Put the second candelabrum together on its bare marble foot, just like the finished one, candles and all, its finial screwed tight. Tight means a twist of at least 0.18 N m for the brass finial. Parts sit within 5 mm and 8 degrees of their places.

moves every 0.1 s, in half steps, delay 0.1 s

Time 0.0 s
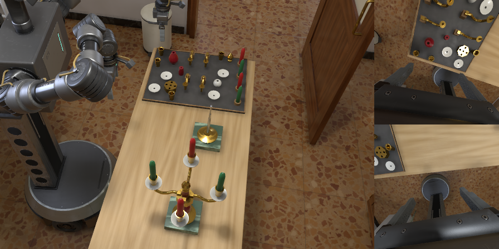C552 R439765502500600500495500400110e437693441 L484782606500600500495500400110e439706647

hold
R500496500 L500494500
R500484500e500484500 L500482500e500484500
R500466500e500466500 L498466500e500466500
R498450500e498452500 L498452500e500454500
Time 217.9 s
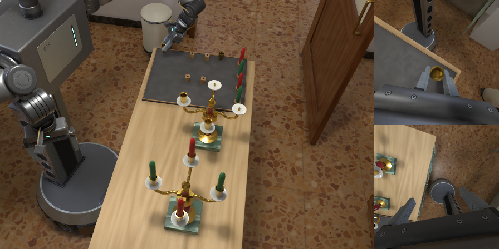C552 R409741410500600500406500467110e353667384 L482822626443582489480500598030e476725646

hold
L514484474500492500500
L531470447500482500500
L544454425500474500500e518480483
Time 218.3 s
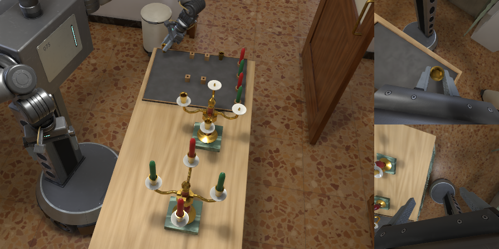C552 R409741410500600500406500467110e353667384 L484820623444582486476500597030e476725646

L545448417498470502500e519472479
L548446410498468502500
L548448410500466500500
L548446410500466500500e512480484
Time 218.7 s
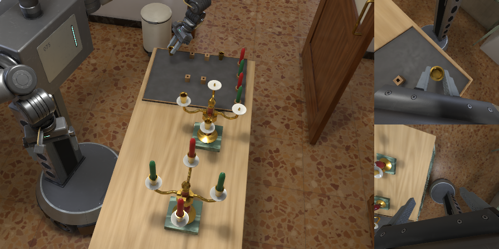C552 R409741410500600500406500467110e352667384 L494808603448581473453500588030e480720642

L548446410498466500500e512474482
L550448410498468500500
L550450412498466500500
L552448410498466502500
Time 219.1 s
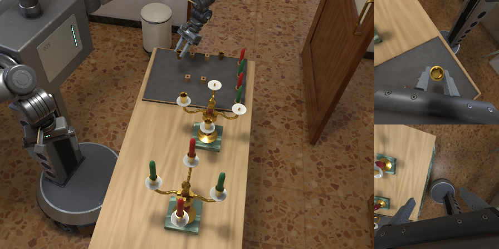C552 R409741410500600500406500467110e352667384 L504798585456581462434500575030e483716638

L554448411498466502500
L554448409498466500500
L551448408498466500500
L549450408500466500500
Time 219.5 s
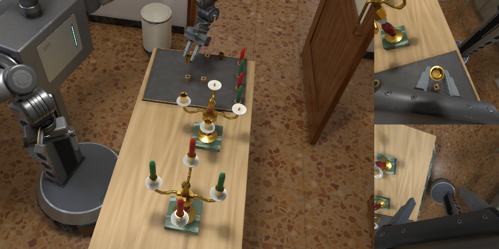C552 R409741410500600500406500467110e352667384 L514789569464580453420500560030e486715634

L552450410500466500500
L552450412498468500500
L552450412498468500500
L554450411498466498500
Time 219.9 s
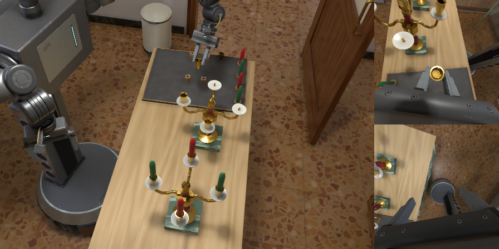C552 R409741410500600500406500467110e353667384 L524778551476580445408499540030e490713627

L552450412498466498500
L550454412498472500500
L549462418500478500500
L539484434500486500500
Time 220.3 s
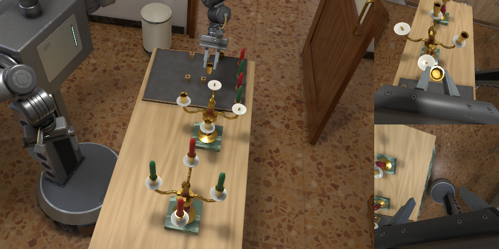C552 R409741410500600500406500467110e353667384 L535769533488580441402499519030e495711617

L524502454
L511508478
hold
L500500502
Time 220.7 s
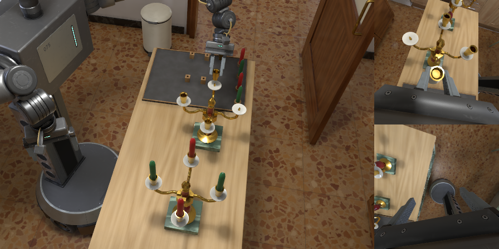C552 R409741409500600500406500467110e353667384 L539769524490580440401499515030e499711607

hold
hold
L502516498500500498500
L502530498497500496500
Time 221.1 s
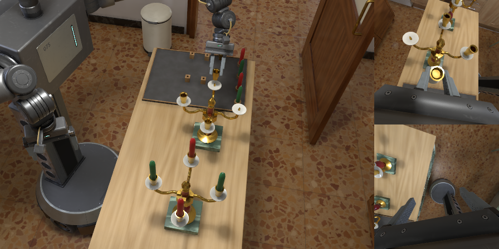C552 R409741410500600500406500467110e353667384 L539769524491580440401500515030e499711607

L500534500
L500526502
L498522500
L498520498
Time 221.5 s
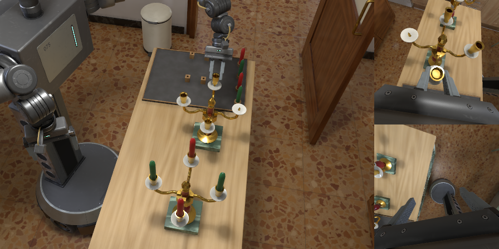C552 R409741410500600500406500467110e352667384 L540775524492579439401501515030e499715608

L500520498
L500520500
L500512500
hold
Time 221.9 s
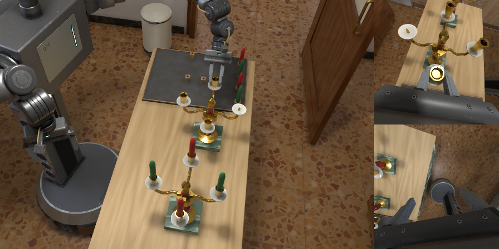C552 R409741410500600500406500467110e352667384 L540779524492579439401501515030e499717608

hold
hold
L500502498502500500515
L500502498500500500514
L500502498500500500500
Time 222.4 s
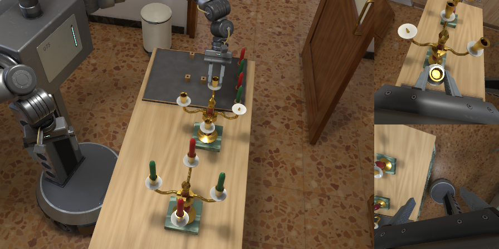C552 R409741410500600500406500467110e352667384 L539779524492579440401501515045e499717608

hold
L501490508e499484506
L503472520e496478515
L505464538e492478525
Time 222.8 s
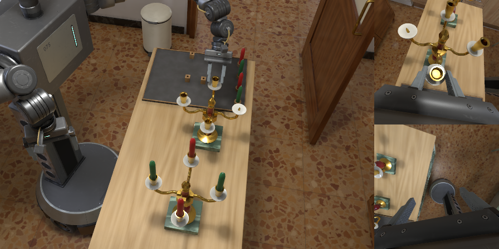C552 R409741410500600500406500467110e353667384 L540777525492579440401501515044e498715609

L507474560500498500500e485484535
L512498581504494501500
L516522595507488503500
L520538600508484503500
